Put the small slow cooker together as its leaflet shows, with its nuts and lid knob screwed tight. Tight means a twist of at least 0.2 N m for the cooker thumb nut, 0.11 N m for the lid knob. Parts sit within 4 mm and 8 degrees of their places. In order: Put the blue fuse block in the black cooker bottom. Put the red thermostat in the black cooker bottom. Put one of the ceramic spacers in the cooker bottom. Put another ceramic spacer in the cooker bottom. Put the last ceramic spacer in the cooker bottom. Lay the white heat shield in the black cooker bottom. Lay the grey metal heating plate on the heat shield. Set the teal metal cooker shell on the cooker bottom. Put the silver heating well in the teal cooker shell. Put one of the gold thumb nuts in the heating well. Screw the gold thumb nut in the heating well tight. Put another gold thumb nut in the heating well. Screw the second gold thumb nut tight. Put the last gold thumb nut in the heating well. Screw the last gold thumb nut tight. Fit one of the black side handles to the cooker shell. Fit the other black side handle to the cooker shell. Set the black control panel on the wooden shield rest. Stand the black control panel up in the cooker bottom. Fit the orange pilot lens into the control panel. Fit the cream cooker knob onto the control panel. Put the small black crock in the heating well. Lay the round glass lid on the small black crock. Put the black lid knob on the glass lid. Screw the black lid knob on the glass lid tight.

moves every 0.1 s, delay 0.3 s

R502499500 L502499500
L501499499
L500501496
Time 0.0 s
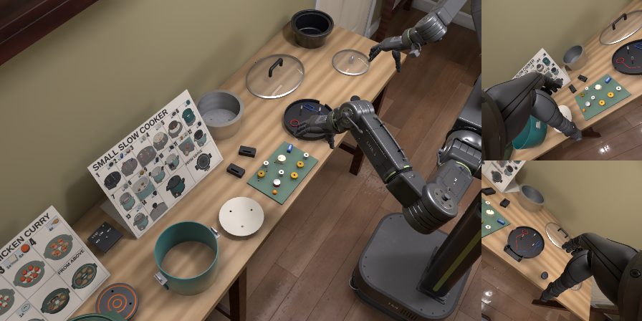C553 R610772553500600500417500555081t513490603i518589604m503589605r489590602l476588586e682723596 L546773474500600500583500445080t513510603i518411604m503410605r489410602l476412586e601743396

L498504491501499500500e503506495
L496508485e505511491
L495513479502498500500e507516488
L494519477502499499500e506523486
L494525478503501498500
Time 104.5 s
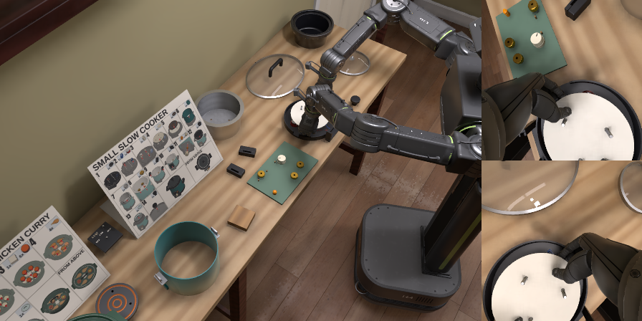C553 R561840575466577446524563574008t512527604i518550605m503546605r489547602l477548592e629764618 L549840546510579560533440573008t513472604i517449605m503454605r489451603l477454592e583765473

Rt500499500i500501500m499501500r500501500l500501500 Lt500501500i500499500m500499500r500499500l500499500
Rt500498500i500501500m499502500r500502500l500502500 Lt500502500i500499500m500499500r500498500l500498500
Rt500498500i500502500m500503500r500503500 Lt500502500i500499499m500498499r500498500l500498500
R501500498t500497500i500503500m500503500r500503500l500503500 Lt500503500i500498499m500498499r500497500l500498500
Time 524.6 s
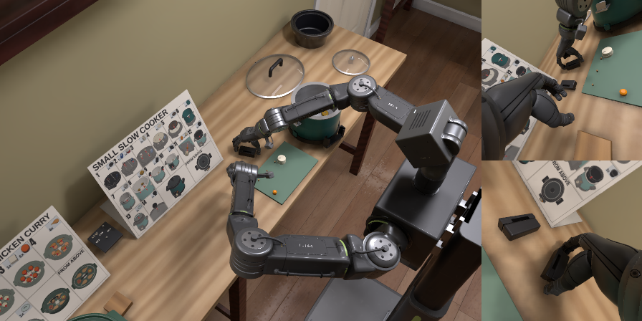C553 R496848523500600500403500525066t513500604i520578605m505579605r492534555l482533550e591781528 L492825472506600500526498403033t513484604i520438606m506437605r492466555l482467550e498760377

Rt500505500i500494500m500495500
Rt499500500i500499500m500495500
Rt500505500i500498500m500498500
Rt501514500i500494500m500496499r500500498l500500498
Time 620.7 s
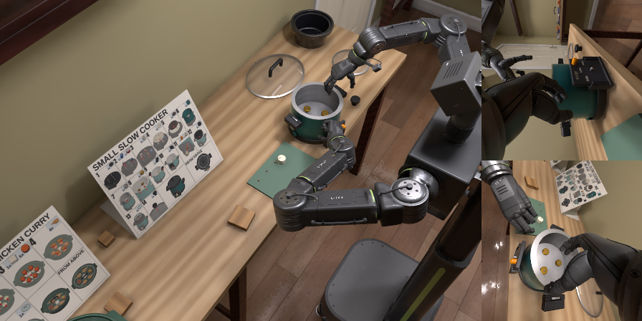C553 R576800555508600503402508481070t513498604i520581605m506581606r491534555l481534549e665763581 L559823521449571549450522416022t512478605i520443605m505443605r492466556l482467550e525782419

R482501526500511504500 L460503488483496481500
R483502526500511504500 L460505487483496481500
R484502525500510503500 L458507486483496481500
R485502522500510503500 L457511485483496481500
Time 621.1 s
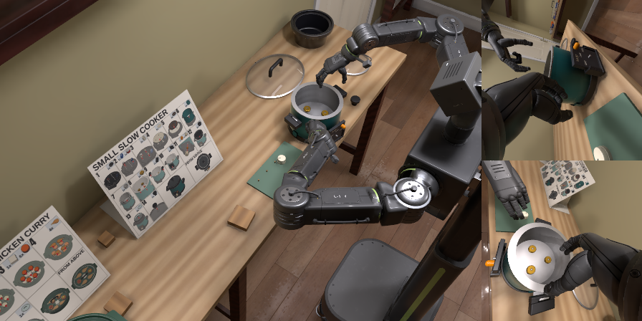C553 R570801563505600501400506492070t513498604i520581605m506581606r491534555l481534549e663763581 L547824517465588532457516411022t512478605i520443605m505443605r492466556l482467550e524768415

R488501518500508503500 L456517483483496481500
R491501513500507503500 L461524483485497482500
R494500509500505502500 L471527485488498485500
R496500505500504501500 L482526488492499490500
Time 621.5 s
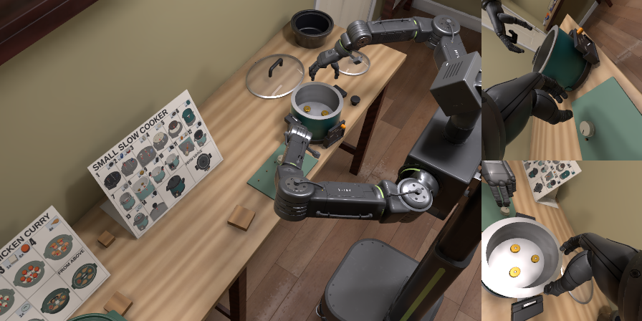C553 R564801571502600500400502503070t513498604i520581605m506581606r491534555l481534549e660764581 L534827512483598513463506407022t512478605i520443605m505443605r492466556l482467550e525761415

L491518493
R500500501 Le500504503
Re499499500
hold
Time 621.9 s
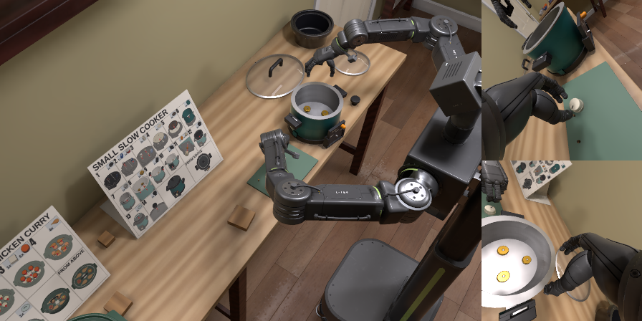C553 R562802574500600500400501509070t513498604i520581605m506581606r491534555l481534549e659764581 L524836507499600500466500406022t512478605i520443605m505443605r492466556l482467550e524769416

hold
hold
L502502501t500503499i500497500m500497500
L504504504500500499500t500509499i500491500m500491500
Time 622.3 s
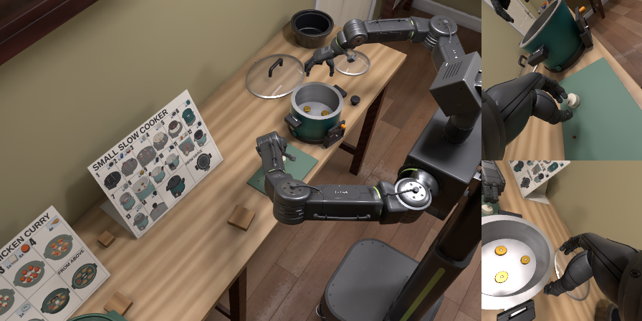C553 R562802574500600500400500510070t513498604i520581605m506581606r491534555l481534549e659764581 L524837507499600500466499406022t512478605i520443605m505443605r492466556l482467550e524768417

L506506507t500510500i500491500m500491500
L508508509501501499500
L508510509
L507512507m500499500
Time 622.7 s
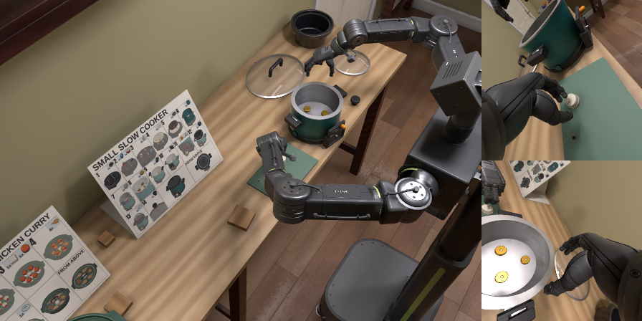C553 R562802574500600500400500510070t513498604i520581605m506581606r491534555l481534549e659764581 L524838508500600499466499406032t512483604i520438605m505438605r492466556l482467550e524769418

L504511504
L503510502
L501509500
L501508499
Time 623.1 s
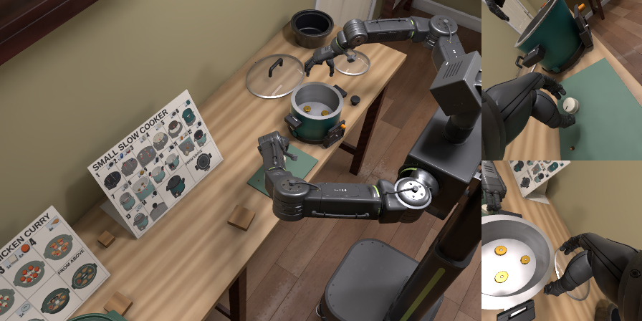C553 R562802574500600500400500510070t513498604i520581605m506581606r491534555l481534549e659763581 L527842511500600500465500406042t512488605i520434605m505434605r492466556l482467550e524771421

L501507499
L501506499
hold
hold
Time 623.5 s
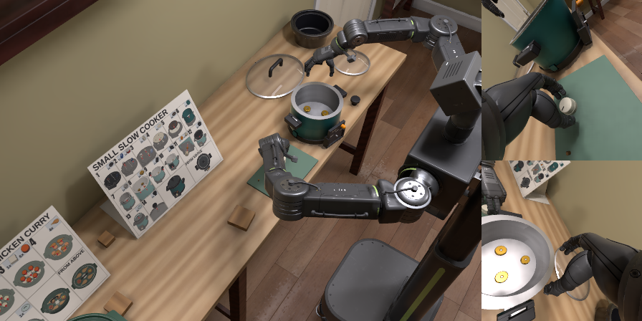C553 R562802574500600500400500510070t513498604i520581605m506581606r491534555l481534549e659763581 L527845511500600500465500406042t512488605i520434605m505434605r492466556l482467550e524773422

hold
hold
Lt500497500i500502500m500503500
Lt500494500i500505500m500505500
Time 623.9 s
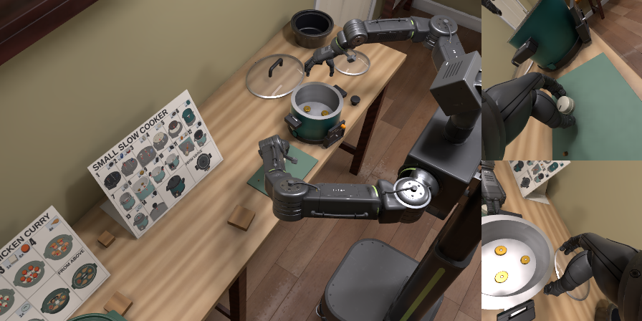C553 R562802574500600500400500510070t513498604i520581605m506581606r491534555l481534549e659763581 L527846511500600500465500406042t512488605i520434605m505434605r492466556l482467550e524773422

Lm500505500
Lt500495500i500504500m500505500
Lt500495500i500504500m500505500
Lt500495500i500504501m500505500
Lt500495500i500504501m500503500
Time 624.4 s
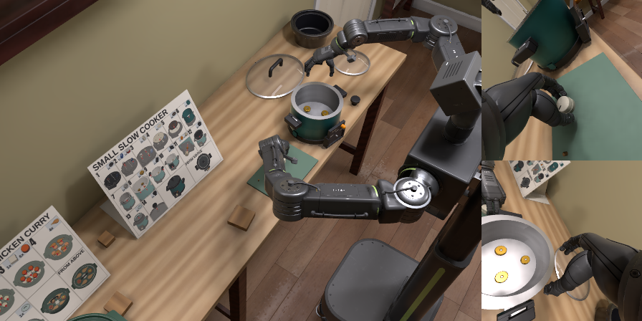C553 R562802574500600500400500510070t513498604i520581605m506581606r491534555l481534549e659763581 L527846511500600500465500406031t512483605i520439605m505439605r492466556l482467550e524773422

Lt500500499i500505500m500500499
Lt501492498i500503499m500504499r500500499
Lt501485496i499505498m500507498r500500498l500500498
Lt501487498i499503499m500505499r500500497l501500498
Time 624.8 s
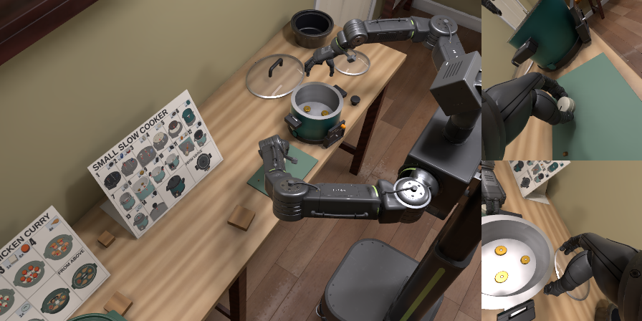C553 R562802574500600500400500510070t513498604i520581605m506581606r491534555l481534549e659763581 L527846511500600500465500406027t512481605i520442606m505441606r492466556l482467550e524773422

Lt501487497i499505499m500506498
Lt501487497r500500498l501500498
Lr500500498
Li499506498r500500498l500500498
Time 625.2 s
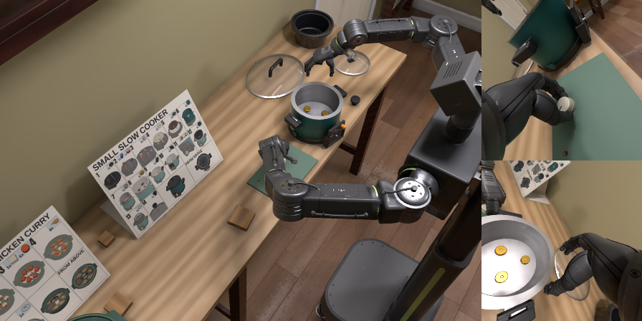C553 R562802574500600500400500510070t513498604i520581605m506581606r491534555l481534549e659763581 L527846511500600500465500406024t513479605i520442606m505442605r492466553l483467548e524773422

Lt501487496r500500498l500500498
hold
Lt501486496m500507497r500500498l500500498
hold
L501500500
Lr500499499l500499499
hold
Li499507499
L501500499t501485496r499499499l500499499
Li499507498m499508498
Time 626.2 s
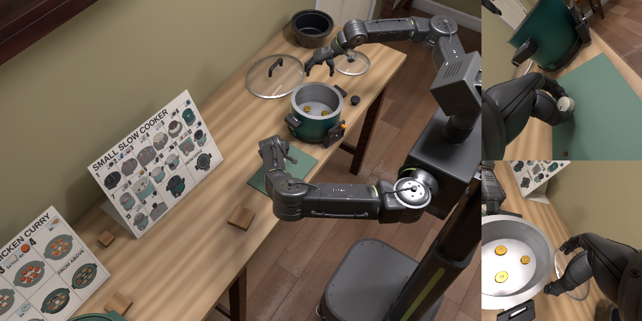C553 R562802574500600500400500510070t513498604i520581605m506581606r491534555l481534549e659763581 L527846511500600500465500406024t513479604i520443605m505442605r492465548l482466543e524773422

Lt501484496
Lt501483495m500508497r500499499
L502493500500501501500t501482495i499508498m500509497
L504481500501501502500
L510464502502503505500r500499500
L519450505503505509500e502463498
L532445508505507512500e504454503
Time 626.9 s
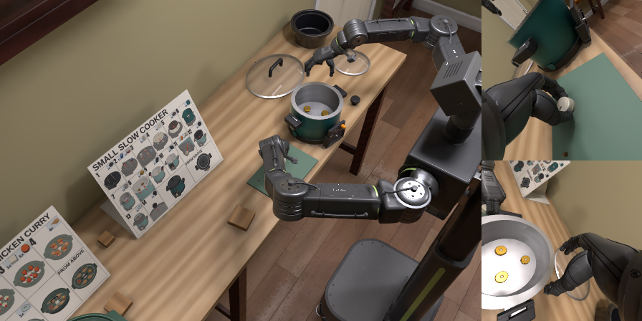C553 R562802574500600500400500510070t513498604i520581605m506581606r491534555l481534549e659764581 L527845511500600500465500406023t512479604i520443605m505443605r491464547l482465543e524772422

L545448511506508515500e507450509
L555457511506509517500
L560469510507510519500
L560480509507511520500
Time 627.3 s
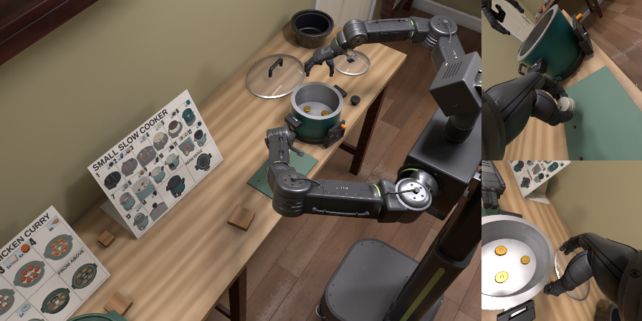C553 R562802574500600500400500510070t513498604i520581605m506581606r491534555l481534549e659764581 L533831513490599504460500408023t512479604i520443605m505442605r492464547l482465543e525759422

L557489507508512520500
L552496505508512520500
L545500504509512520500
L540503503509511521500
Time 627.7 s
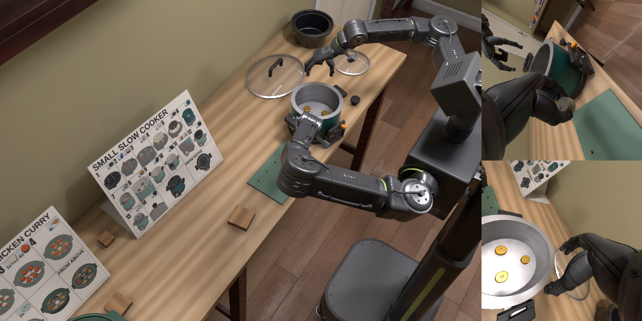C553 R562802574500600500400500510070t513498604i520581605m506581606r491534555l481534549e659764581 L550821517470595513450497413023t512479604i520443605m505442605r492464547l482465543e529748429

L536506502509511521500
L533508502509511521500
L529509501509512521500
L526510501509512521500
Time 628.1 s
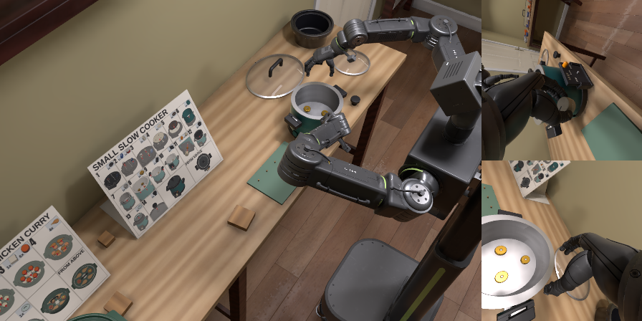C553 R562802574500600500400500510070t513498604i520581605m506581606r491534555l481534549e659764581 L564821519452584526441491420023t512479604i520443605m505442605r492464547l482465543e529751437

L524511500509512521500e509515531
L523512500509511521500
L521513500508511521500
L520515500508511521500e508529526
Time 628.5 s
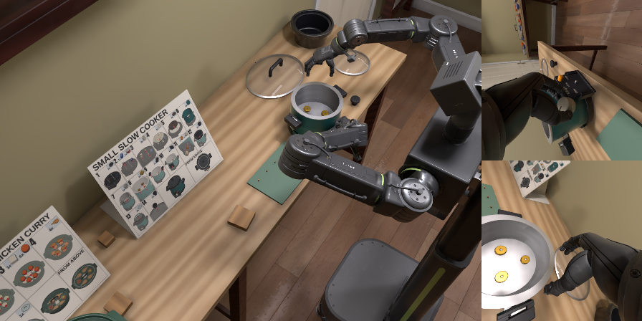C553 R562802575500600500400500510070t513498604i520581605m506581606r491534555l481534549e659764581 L572823521439568540434484426023t512479604i520443605m505442605r492464547l482465543e531757446

L517516500508512521500e506537519
L515517500508511521500e504542515
L514517500509511521500e506542512
L513518501509511521500e506542509
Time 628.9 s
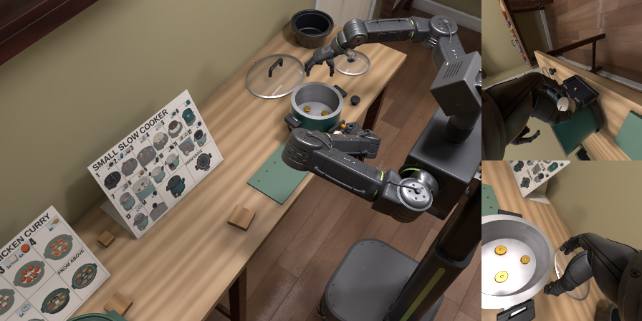C553 R562802575500600500400500510070t513498604i520581605m506581606r491534555l481534549e659764581 L578827522431549553431474433023t512479604i520443605m505442605r492464547l482465543e534764456

L512520502509512521500e507541506
L509523503508511521500e506541502
L506525504508511521500e506540498
L502524506507510519500e504537493
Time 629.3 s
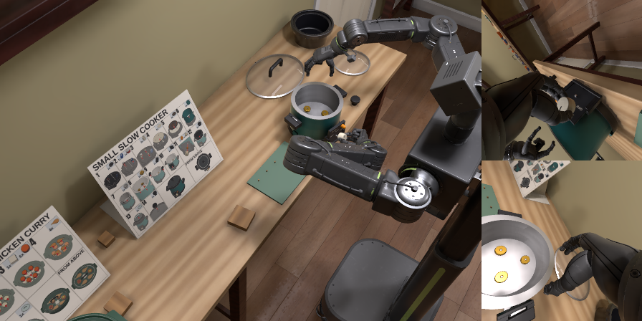C553 R562802575500600500400500510070t513498604i520581605m506581606r491534555l481534549e659764581 L583832523429527565430464439023t512478604i520443605m505442605r492464547l482465543e536778459

L497520509506508514500e501530489
L495513509504505509500e499521489
L496507505502503505500e499512492
L498502502
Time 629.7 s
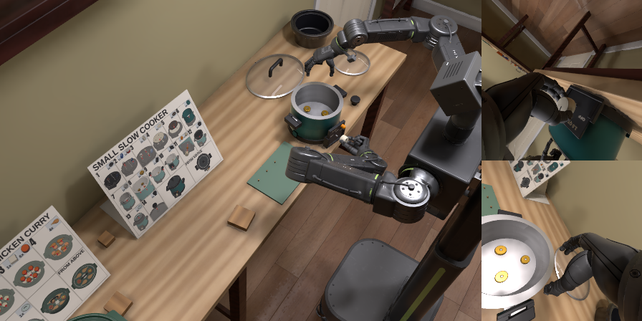C553 R562802575500600500400500510070t513498604i520581605m506581606r491534555l481534549e659764581 L584839525433506574432453443023t512478604i520443605m505442605r492464547l482465543e537789458

hold
hold
hold
hold
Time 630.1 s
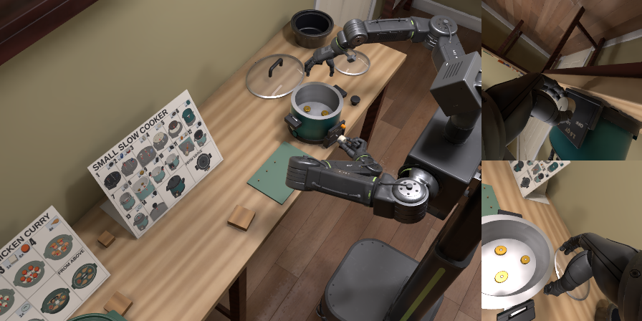C553 R562802575500600500400500510070t513498604i520581605m506581606r491534555l481534549e659764581 L583841528436500577433451444023t512478604i520443605m505442605r492464547l482465543e537792456

hold
L500499498
hold
hold
hold
Lt500483496m500510496
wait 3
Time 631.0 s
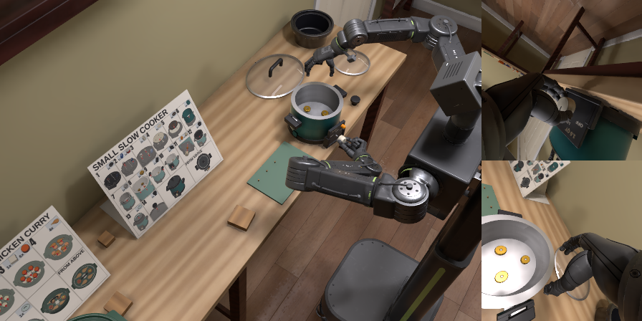C553 R562802575500600500400500510070t513498604i520581605m506581606r491534555l481534549e659764581 L583841527436500577433451445023t512479604i520443605m505442605r492464547l482465543e537792456

L500499499
L499500501502499502500
L497500503504499504500e502510497
L496500504505499505500e502514494
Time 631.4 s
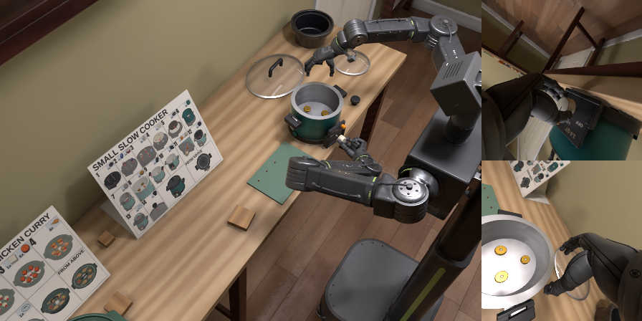C553 R562802575500600500400500510070t513498604i520581605m506581606r491534555l481534549e659764581 L583841527436500577433451445023t512479605i520443605m505443605r492464547l482465543e537792456

L496500504504499505500e501514492
L497500503t502483495e500512492
L498500502502500502500e500510492
L498500502e499510491
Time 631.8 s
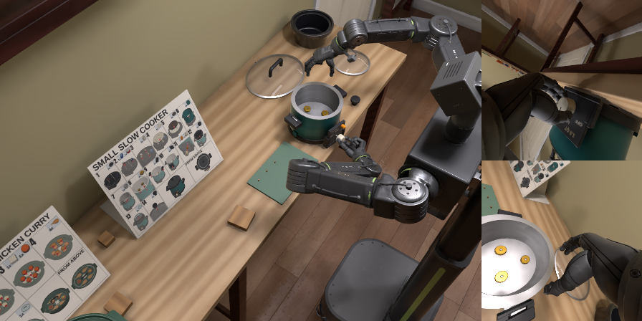C553 R562802575500600500400500510070t513498604i520581605m506581606r491534555l481534549e659764581 L582841529435495576436450442023t511479605i520443605m505443605r492464547l482465543e537796455

Le499509491
L498500501e499509491
Le499508491
L499499500
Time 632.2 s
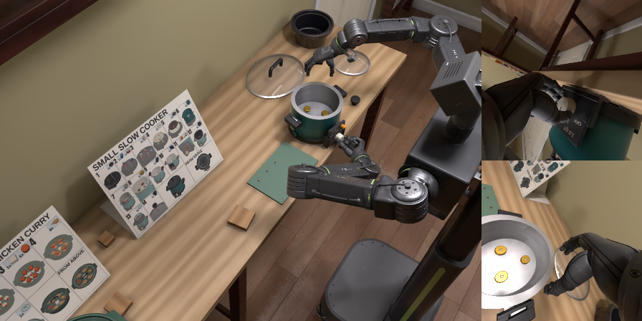C553 R562802575500600500400500510070t513498604i520581605m506581606r491534555l481534549e659764581 L581841530435492576437450441023t512479605i520443605m505443605r492464547l482465543e537799452

hold
hold
hold
L500499499
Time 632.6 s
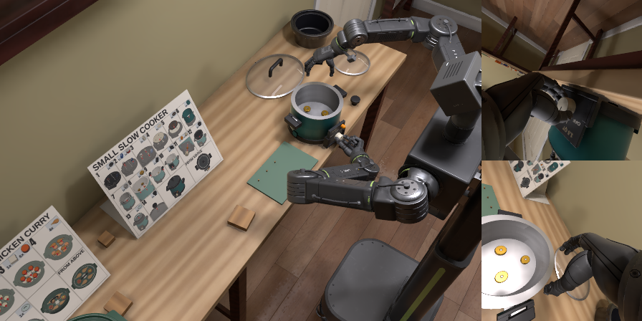C553 R562802575500600500400500510070t513498604i520581605m506581606r491534555l481534549e659764581 L581841530435492576437450441023t512479605i520443605m505443605r492464547l482465543e537801450

L499499500e500505495
L498499502e500507493
L497500502e500508491
L497500502e500506493
L497500502e499503495
L497499503e499501498
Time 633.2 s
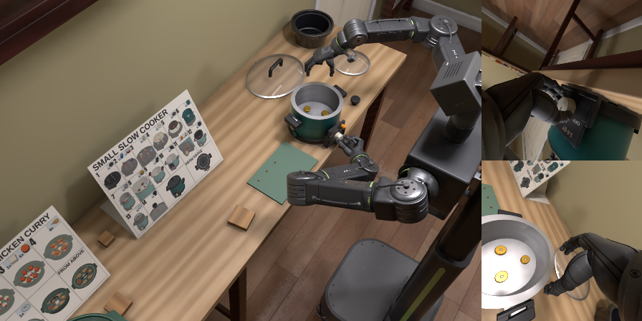C553 R562802575500600500400500510070t513498604i520581605m506581606r491534555l481534549e659764581 L580841531435492576437450441023t512479605i520443605m505443605r492464547l482465543e537803448

L497499502500500500500
L500500499
Lt502482495m500508498
hold
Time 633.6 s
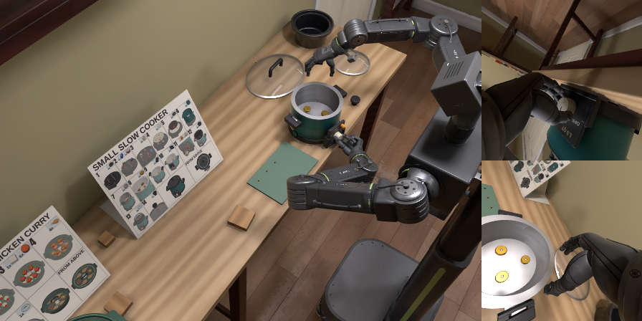C553 R562802574500600500400500510070t513498604i520581605m506581606r491534555l481534549e659764581 L580841531436492576437450441023t512479605i520444605m505443604r492464547l482465543e537804447

hold
hold
hold
Lm500507498
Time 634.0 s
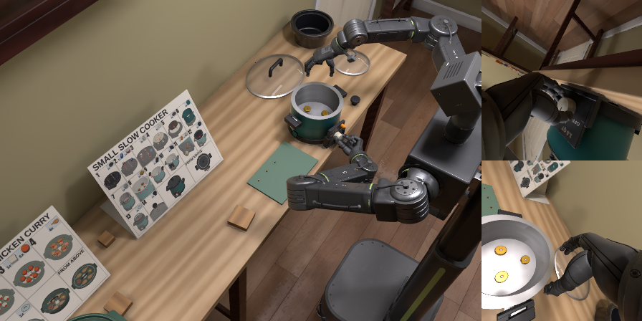C553 R562802574500600500400500510070t513498604i520581605m506581606r491534555l481534549e659764581 L580841531436492576436450441023t512479605i520444605m505443604r492464547l482465543e537804447

L499499499t501491498i500503499m500504499
Lt500501500i500499500m500500501
Lm500499500
Lt500502500i500498500m500498500
Lt500502500i500498500m500497500
Lt500503500i500497500m500496500
Lt500506499i500493500m500492500r500500502l501502502
Li500494500m500494500r500502505l500502505
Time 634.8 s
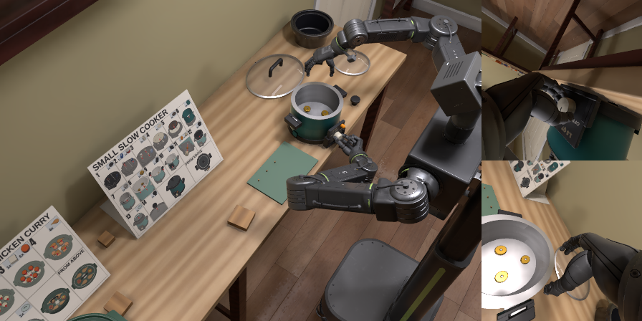C553 R562802575500600500400500510070t513498604i520581605m506581606r491534555l481534549e659764581 L580841531435493576437450441028t512482605i520441605m505441604r492464547l482465543e537804447

Lt500503500m500497501r500501503l500501503
Lr500502505l500500502
Lr500501504l501500501
Lr500501504
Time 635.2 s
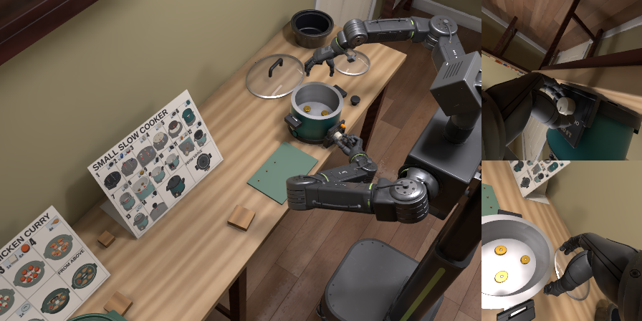C553 R562802575500600500400500510070t513498604i520581605m506581606r491534555l481534549e659764581 L580841531435492576437450441040t512487604i520435605m505434605r492465551l482467546e537804447

Ll500500501
Ll500500501
L505498493l500500501e501506494
L513496483l500500501e504518485
L516481478499498497500l500500501e503520479
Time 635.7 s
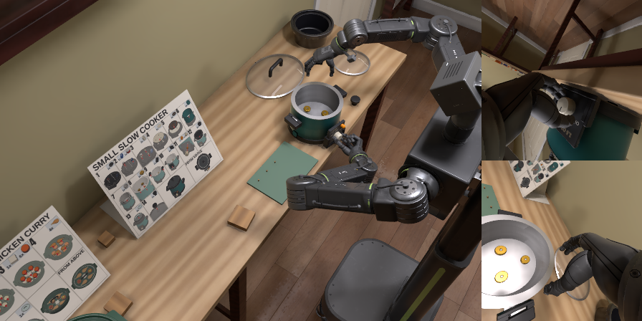C553 R562802575500600500400500510070t513498604i520581605m506581606r491534555l481534549e659764581 L580841531435492576437450441040t512488605i520434605m505435605r492466555l482467548e537804447

L511460480497496493500l500500502e498507485
L499442489495494489500e490486494
L485433498493493486500e483467500
L473433505493492484500e479453501
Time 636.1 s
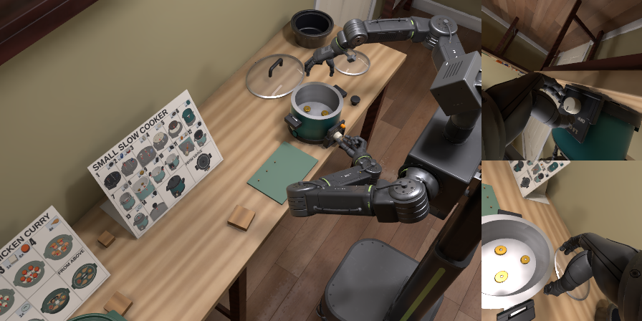C553 R562802574500600500400500510070t513498604i520581605m506581606r491534555l481534549e659764581 L584837526434496575436451441040t512488605i520434605m505435605r492466555l482467549e538808442

L465435509492491483500e477443498
L459439512492491482500e480440494
L454443514491491482500e483445488
L449448516491490481500e486451484
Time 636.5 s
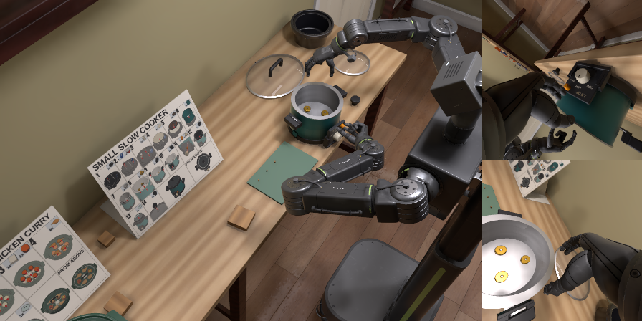C553 R562802575500600500400500510070t513498604i520581605m506581606r491534555l481534549e659764581 L577817527429513569433457439040t512488605i520434605m505435605r492466555l482467550e532796442

L445452518491490481500e490455485
L441458519492490480500e493468486
L437463519492490480500e495476488
L434470518492491480500
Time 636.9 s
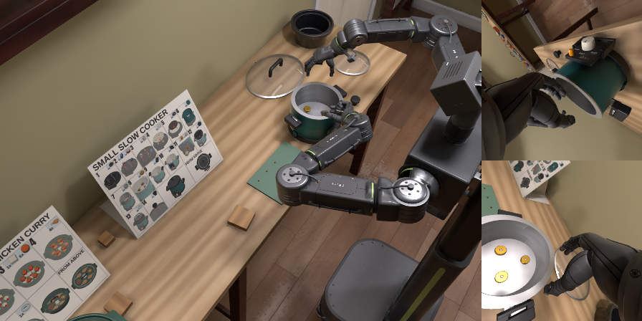C553 R562802575500600500400500510070t513498604i520581605m506581606r491534555l481534549e659763581 L561801532427534559432464436040t512488605i520434605m505435605r492466555l482467550e527779438

L432474517492491480500
L430482515492490481500
L428489511492490481500
L428499506491490480500
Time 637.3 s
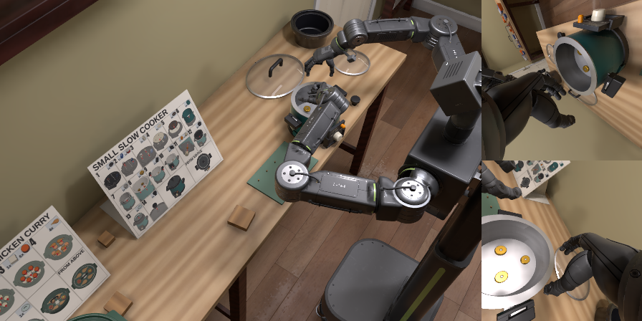C553 R562802575500600500400500510070t513498604i520581605m506581606r491534555l481534549e659764581 L540792538431554547432472432040t512488605i520434605m505435605r492466555l482467550e526772436

L428509499491490480500
L432520491491490481500
L438530483492490482500
L448539475492491484500
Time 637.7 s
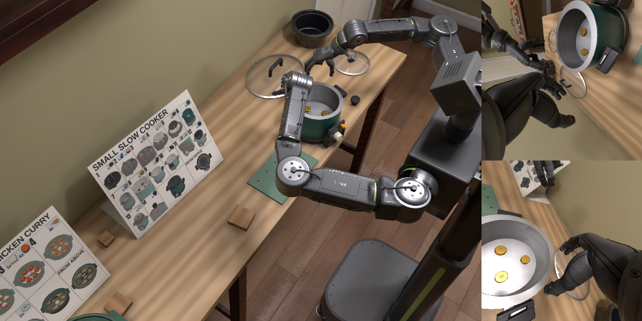C553 R562802575500600500400500510070t513498604i520581605m506581606r491534555l481534549e659764581 L518791541440573534434480427040t512488605i520434605m505435605r492466555l482467550e527770439

L459546468493492486500
L470545467494494489500
L480539471496495492500
L489527479497497495500
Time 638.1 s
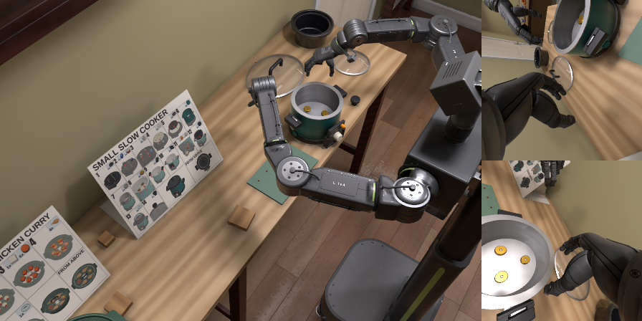C553 R562802575500600500400500510070t513498604i520581605m506581606r491534555l481534549e659764581 L500802534453586521438485423040t512488605i520434605m505435605r492466555l482467550e527775439

L496515488
L499506494
hold
hold
